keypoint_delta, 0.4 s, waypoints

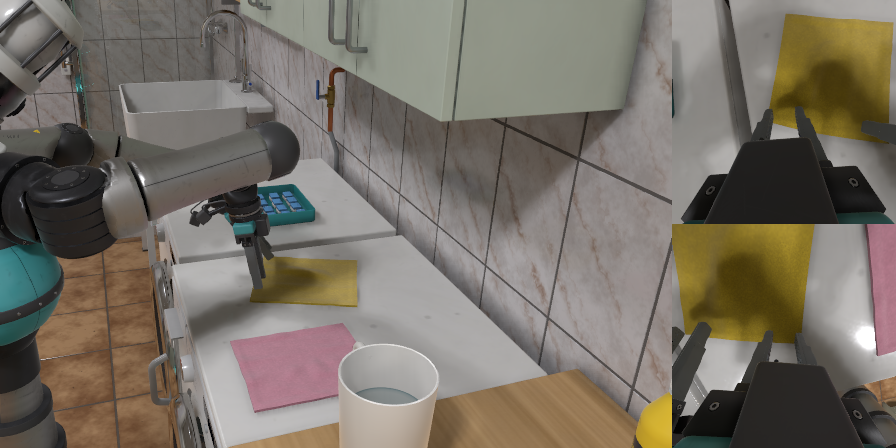R -136 651 1173, 17 98 0, -5 1 -100, 32. L -134 655 1310, 54 83 12, 21 0 -98, 32. Camera 1542, 1 41 91, 100 -3 0

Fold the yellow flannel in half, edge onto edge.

R502529496501499500501499500 L512524499500500500500500500
